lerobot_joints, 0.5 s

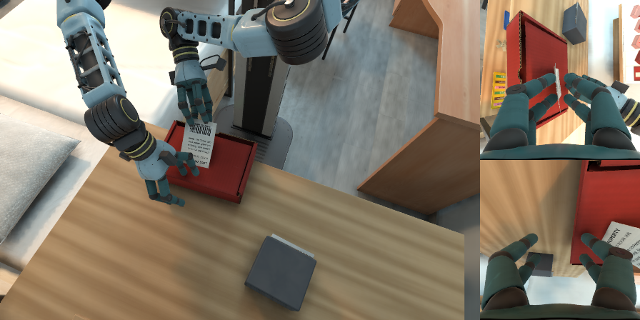R joints 65 20 -81 64 89 -59 -146, 555 -13 99, 4 47 -88, -100 -2 -6, 62, tips 19 -40 131, 19 39 131, -19 40 131, -19 -40 131. L joints 73 -16 -116 86 41 -116 -58, 398 -32 145, 68 48 -55, 62 1 78, 11, tips 18 13 131, 19 -14 131, -19 -11 131, -19 14 131. Torso joints 784. Base. Camera 742 174 699, -44 -12 -89, -34 94 4
{"right_j1.pos": 64.5, "right_j2.pos": 20.0, "right_j3.pos": -81.4, "right_j4.pos": 63.9, "right_j5.pos": 89.5, "right_j6.pos": -58.8, "right_j7.pos": -145.5, "right_grip.pos": 56, "right_thumb_x.pos": 18.7, "right_thumb_y.pos": -39.9, "right_thumb_z.pos": 130.9, "right_index_x.pos": 18.6, "right_index_y.pos": 38.8, "right_index_z.pos": 131.1, "right_middle_x.pos": -18.6, "right_middle_y.pos": 39.8, "right_middle_z.pos": 131.1, "right_ring_x.pos": -18.6, "right_ring_y.pos": -39.8, "right_ring_z.pos": 131.4, "left_j1.pos": 72.6, "left_j2.pos": -16.1, "left_j3.pos": -115.9, "left_j4.pos": 85.8, "left_j5.pos": 40.7, "left_j6.pos": -115.8, "left_j7.pos": -57.6, "left_grip.pos": 10, "left_thumb_x.pos": 18.5, "left_thumb_y.pos": 13.2, "left_thumb_z.pos": 131.3, "left_index_x.pos": 18.6, "left_index_y.pos": -13.7, "left_index_z.pos": 130.6, "left_middle_x.pos": -18.6, "left_middle_y.pos": -11.4, "left_middle_z.pos": 131.3, "left_ring_x.pos": -18.6, "left_ring_y.pos": 13.8, "left_ring_z.pos": 130.6, "t1.pos": 783.7, "forward.pos": 0.0, "left.pos": 0.0, "turn_left.pos": 0.0}

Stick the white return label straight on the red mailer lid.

{"right_j1.pos": 64.1, "right_j2.pos": 20.1, "right_j3.pos": -81.5, "right_j4.pos": 63.9, "right_j5.pos": 89.0, "right_j6.pos": -57.9, "right_j7.pos": -145.9, "right_grip.pos": 56, "right_thumb_x.pos": 18.7, "right_thumb_y.pos": -40.0, "right_thumb_z.pos": 131.7, "right_index_x.pos": 18.6, "right_index_y.pos": 38.9, "right_index_z.pos": 132.1, "right_middle_x.pos": -18.6, "right_middle_y.pos": 40.0, "right_middle_z.pos": 131.1, "right_ring_x.pos": -18.6, "right_ring_y.pos": -40.0, "right_ring_z.pos": 131.6, "left_j1.pos": 72.6, "left_j2.pos": -16.1, "left_j3.pos": -115.9, "left_j4.pos": 85.7, "left_j5.pos": 40.7, "left_j6.pos": -115.7, "left_j7.pos": -57.8, "left_grip.pos": 19, "left_thumb_x.pos": 18.5, "left_thumb_y.pos": 13.2, "left_thumb_z.pos": 131.3, "left_index_x.pos": 18.6, "left_index_y.pos": -25.8, "left_index_z.pos": 131.6, "left_middle_x.pos": -18.6, "left_middle_y.pos": -10.9, "left_middle_z.pos": 131.2, "left_ring_x.pos": -18.6, "left_ring_y.pos": 14.3, "left_ring_z.pos": 130.6, "t1.pos": 783.3, "forward.pos": 0.1, "left.pos": 0.0, "turn_left.pos": 0.0}
